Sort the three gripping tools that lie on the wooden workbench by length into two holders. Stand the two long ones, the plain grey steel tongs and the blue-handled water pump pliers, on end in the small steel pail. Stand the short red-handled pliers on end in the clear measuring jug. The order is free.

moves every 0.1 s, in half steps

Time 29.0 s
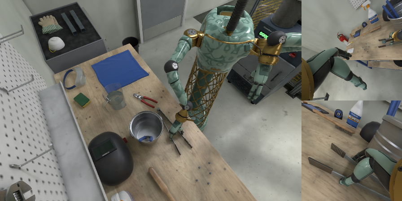C558 R529721323518594470413500450042t513500605i513573606m506537562e521650392 L600640348500600500525500597080t513510603i518411604m503411605e661606380

Rt501522499i501480498m500500498
Rt502536495i503468493m500500497
R501498503t502535494i503468492
Rt503531489i504471487m500500497
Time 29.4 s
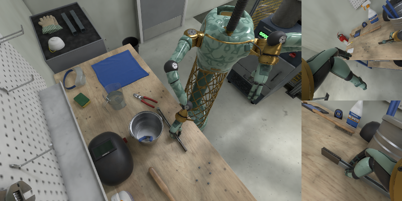C558 R529721323517594470413500450003t514527603i515548602m506537560e521650392 L600640348500600500525500597080t513510603i518411604m503411605e661606380

Rt502525489i503478490m500500497
Rt502520491i503483492
Rt501513495i502489496m500500497
Rt500505498i500495499
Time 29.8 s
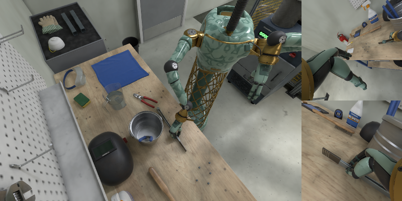C558 R529721323517594470413500450000t514531602i516546602m506537556e521650392 L600640348500600500525500597080t513510603i518411604m503411605e661606380

Ri500496499m500500498
Rt500508497i500491497m500500498
Rt501510497m500500498
hold
